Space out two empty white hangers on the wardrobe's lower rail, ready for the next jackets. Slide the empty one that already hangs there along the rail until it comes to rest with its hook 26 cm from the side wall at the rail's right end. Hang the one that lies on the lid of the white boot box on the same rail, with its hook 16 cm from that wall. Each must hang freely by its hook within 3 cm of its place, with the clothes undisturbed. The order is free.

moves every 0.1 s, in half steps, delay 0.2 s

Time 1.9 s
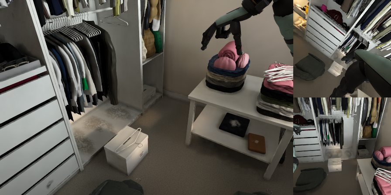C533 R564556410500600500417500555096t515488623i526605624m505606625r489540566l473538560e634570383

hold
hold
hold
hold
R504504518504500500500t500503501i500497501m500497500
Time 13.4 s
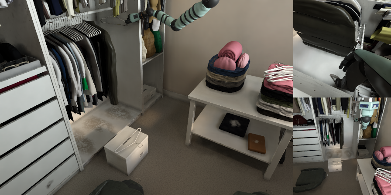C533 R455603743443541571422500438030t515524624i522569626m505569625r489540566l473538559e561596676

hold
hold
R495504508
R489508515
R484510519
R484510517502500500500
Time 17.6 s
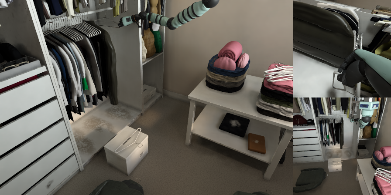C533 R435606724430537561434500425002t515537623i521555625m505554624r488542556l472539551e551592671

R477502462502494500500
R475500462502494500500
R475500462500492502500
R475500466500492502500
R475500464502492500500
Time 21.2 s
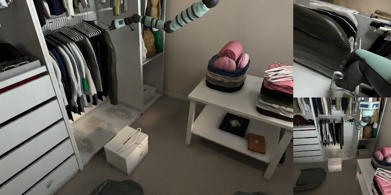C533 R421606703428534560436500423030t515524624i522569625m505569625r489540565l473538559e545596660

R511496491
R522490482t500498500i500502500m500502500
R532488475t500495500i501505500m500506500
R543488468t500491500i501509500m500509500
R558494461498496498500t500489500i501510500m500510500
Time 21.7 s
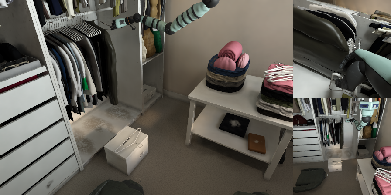C533 R425604699428534560436500423034t515522624i523571625m505572625r489540565l473537559e548601658

R570500458498494498500t500489500i501511500m500511500
R578504457498494498500t500491500i501508500m500508500
R583508453496494496500
R580508455496492496500
R578508457496492496500
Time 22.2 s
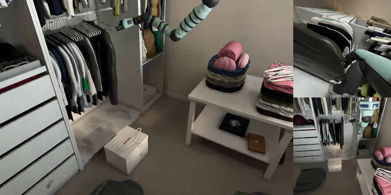C533 R445604687426537556439500420063t515508624i524586625m505586625r489540566l473537559e560614653

R572508460498494496500
R561506465498494496500
R542504476
R525502486498496498500
hold
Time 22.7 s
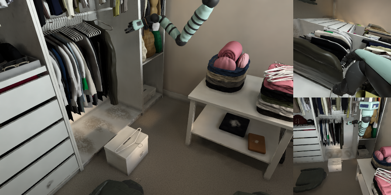C533 R463606677424540552444500417064t515507624i524586625m505586625r489540566l473537559e570621650

hold
R500500500
hold
R500500498
R498502482496496504500
R493506461493490505500
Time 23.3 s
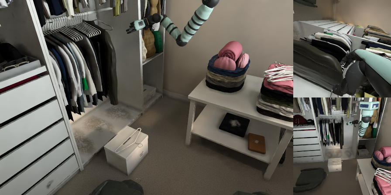C533 R464606676424541550445500417064t515507624i524586625m505586625r489540566l473537559e571621650

R490510435489484509500
R486510414485480513500
R487514402483478514500
R487514400483476514500
R491514399483478514500
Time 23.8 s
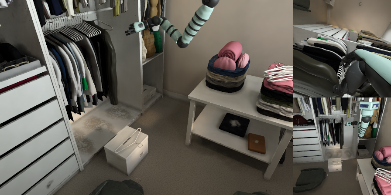C533 R461608659415538536457487411064t515507624i524586625m505586625r489540566l473537559e573625642

R493512399482478516500
R499510396482478516500
R503508398482480516500
R509508396480482516500
R515508397480482516500
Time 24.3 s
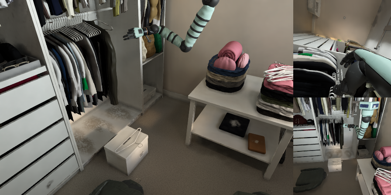C533 R459611626404528509481466408064t515507624i524586625m505586625r489540566l473537559e579630632

R521508398482484516500
R527508400482488518500
R533510401482490516500
R539512401484490517500
R545510406487492515500
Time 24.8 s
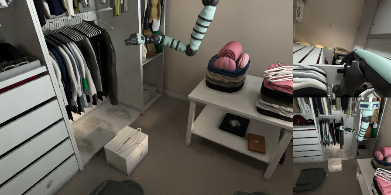C533 R465613597401513492500448414064t515507624i524586625m505586625r489540566l473537559e590634621

R553514408489494513500
R560516413491498513500
R568518418493500511500
R575522425497502510500
R579524431501504508500
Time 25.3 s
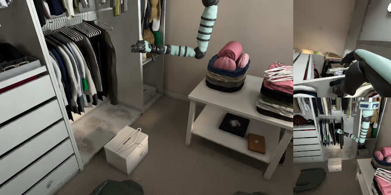C533 R479615575401501488509441420064t515507624i524586625m505586625r489540566l473537559e606636615

R586526440505504507500
R589526448510506505500
R592526460514508501500
R593528470518508500500
R588528486520506498500
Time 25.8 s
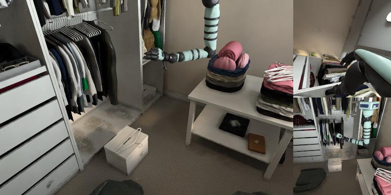C533 R502622558400495492509445417064t515507624i524586625m505586625r489540566l473537559e626634623

R581524497522504496500
R572524507525504494500
R565524514525504492500
R558524519525504492500
R552526527527502490500
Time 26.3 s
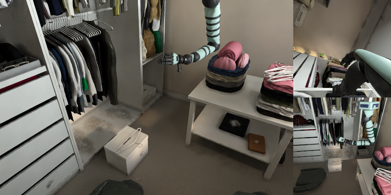C533 R524629556400500497503464407064t515507624i524586625m505586625r489540566l473537559e633627644

R547528532527500488500
R543528536527498486500
R535528535525498486500
R529530535525498486500
R525532534525496486500
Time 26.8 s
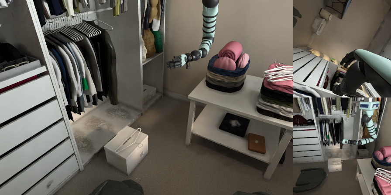C533 R539638565401513499500491400064t515507624i524586625m505586625r489540566l473537559e623620665

R527538539528494484500
R523538536525492486500e464472537
R516526524517494491500e424482523
R505516511508496497500e383492505
R499510506506498499500e379494489
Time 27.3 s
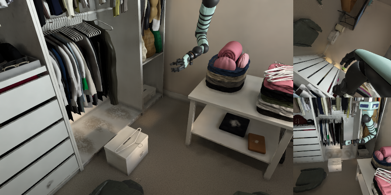C533 R546648575403525497506513401064t515507624i524586625m505586625r489540566l473537559e607613677

R501510506506498497500e423494489
R501510506506498497500e470496497
R503512508506498497500e492496503
R501510508506498499500e496494504
R503510508506498499500
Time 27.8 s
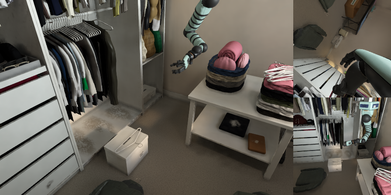C533 R546651576404527496510519402064t515507624i524586625m505586625r489540566l473537559e588611676

R505512507506496497500
R505522511510494497500
R501542514516484501500
R504562518520476504500
R499572516515472507500
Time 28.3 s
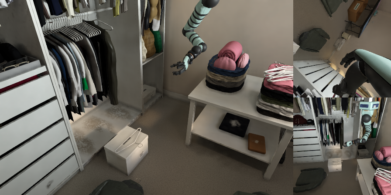C533 R547655578405529493515526405064t515507624i524586625m505586625r489540566l473537559e581607677

R501576510509468509500
R507578511505464507500
R511580515502462502500
R518584524502464496500
R523584536503464490500
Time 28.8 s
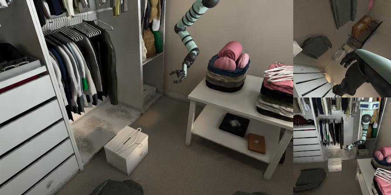C533 R548676581408524468540538416064t515507624i524586625m505586625r489540566l473537559e566602675

R526584547503466484500
R527582557504470480500
R530576565506474476500
R531568575509476473500
R529558581509480471500
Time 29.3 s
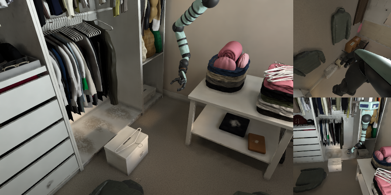C533 R556699592426535442568532434064t515507624i524586625m505586625r489540566l473537559e565600676

R530552585509486469500
R530544587511490467500
R530538589511492467500
R526532587511492469500
R524526572509494471500
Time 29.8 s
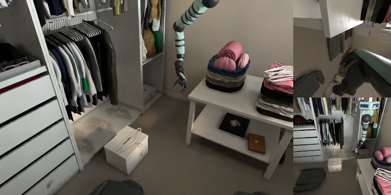C533 R566716618452560437584513448064t515507624i524586625m505586625r489540566l473537559e567599678

R516518548508496479500
R510512527505498488500
R503506510
hold
hold
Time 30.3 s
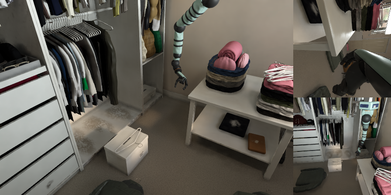C533 R571721631464571439587502451064t515507624i524586625m505586625r489540566l473537559e568601677

hold
hold
B503500500
B511499501
B521499501
B531499502
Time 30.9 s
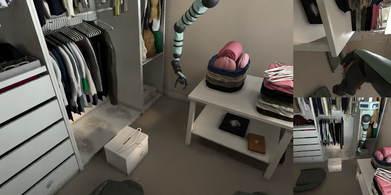C533 R569721630464571439587502451064t515507624i524586625m505586625r489540566l473537559e566601677

B539500502
B547500503
B554499503
B559498503
B563499503
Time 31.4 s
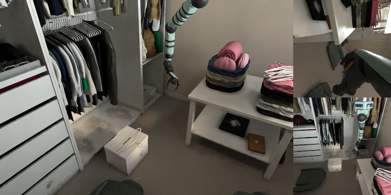C533 R546721629465571438588502452064t515507624i524586625m505586625r489540566l473537559e543601675

R500500500 B565499504
B566499504
B566499504
B565499503
B562499503
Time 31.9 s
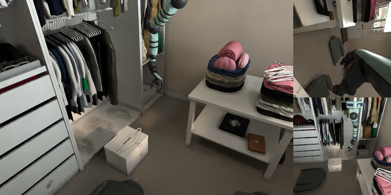C533 R506721626466571438588502453064t515507624i524586625m505586625r489540566l473537559e506601672

B557499503
B551499503
B544499503
B536499502
B528500501
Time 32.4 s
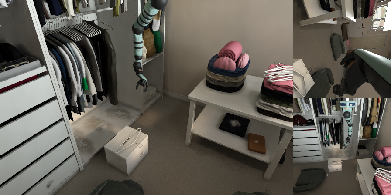C533 R479721623466571438589502454064t515507624i524586625m505586625r489540566l473537559e475601670

B518500501
B509500501
hold
hold
hold
